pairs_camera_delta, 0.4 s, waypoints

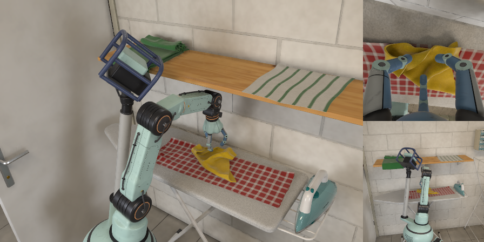R 157 112 1610, 11 82 56, 55 42 -72, 56, tips 0 -36 146, 31 18 147, -31 18 146. Camera 1866, -7 -86 -50

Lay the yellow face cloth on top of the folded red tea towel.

position x=+0 y=+16 z=+12 rotation rx=-2.8 ry=+5.5 rz=+6.0 grip=+1 thumb thumb_x=+0 thumb_y=+0 thumb_z=+0 index index_x=+0 index_y=+0 index_z=+0 middle middle_x=+0 middle_y=+0 middle_z=+0
